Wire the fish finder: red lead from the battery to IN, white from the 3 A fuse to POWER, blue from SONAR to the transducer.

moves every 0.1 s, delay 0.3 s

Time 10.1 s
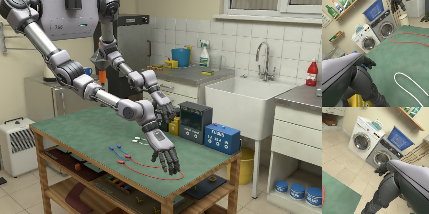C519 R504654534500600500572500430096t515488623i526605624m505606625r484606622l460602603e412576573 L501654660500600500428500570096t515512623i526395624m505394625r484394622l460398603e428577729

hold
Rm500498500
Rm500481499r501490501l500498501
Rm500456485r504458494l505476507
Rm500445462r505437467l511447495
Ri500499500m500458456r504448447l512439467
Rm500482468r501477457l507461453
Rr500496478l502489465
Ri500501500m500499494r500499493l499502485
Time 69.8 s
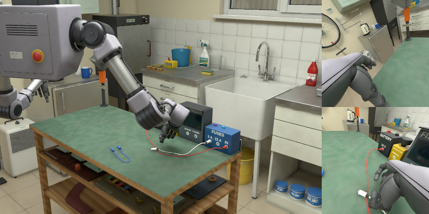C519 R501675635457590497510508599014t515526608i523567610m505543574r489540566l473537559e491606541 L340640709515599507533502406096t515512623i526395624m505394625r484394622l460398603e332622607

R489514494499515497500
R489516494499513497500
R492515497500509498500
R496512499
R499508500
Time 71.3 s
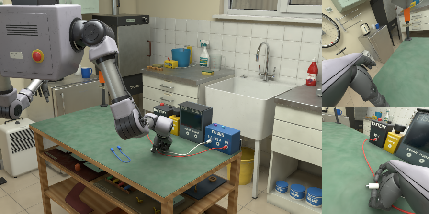C519 R494687632462592509540508591008t516530608i522563610m505543574r489540566l473537559e472614535 L340640709515599507533502406096t515512623i526395624m505394625r484394622l460398603e332622607

Rt500502500i500495500
Rt500503500i500495500
Rt500504500i500495500
Rt500502499i500497498
Rt501508496i499491495m500500498r500500498l500500498
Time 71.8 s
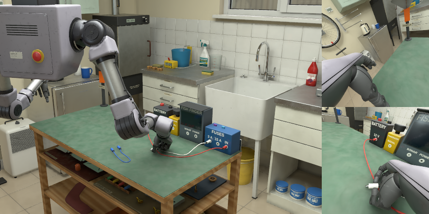C519 R494687632462592509540508591003t516532608i522557610m505543574r489540566l473537559e472614535 L340640709515599507533502406096t515512623i526395624m505394625r484394622l460398603e332622607

Rt502514493i499487491m500500497r500500497
Rt502515493i499487492m500500497l500500497
Rm500500497r500500497
Rm500500497r500500497l500500498
Rm500500497l500500498
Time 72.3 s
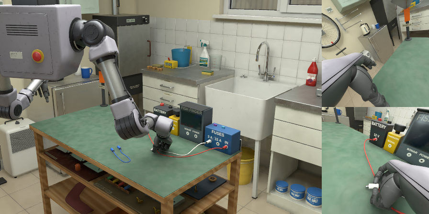C519 R494687632462592509540508591000t514533608i522554609m505543571r489540563l473538557e472614535 L340640709515599507533502406096t515512623i526395624m505394625r484394622l460398603e332622607

Rm500500497r500500497l500500498
R500498500500501500500
R500492501499504500500m500500497r500501497l500501498
R500484501497507501500
R501480500495511501500
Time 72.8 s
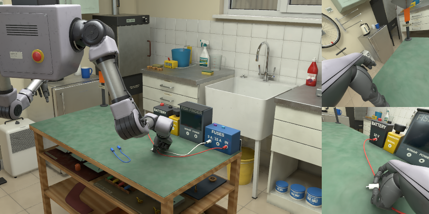C519 R494687632463592509540508591000t513534608i522554609m505543567r489541559l473537554e472614535 L340640709515599507533502406096t515512623i526395624m505394625r484394622l460398603e332622607

R505478500494514501500m500501498r500501498l500501498
R509483501493518502500
R513489501492522503500
R515494501492525505500
R516496502492526506500
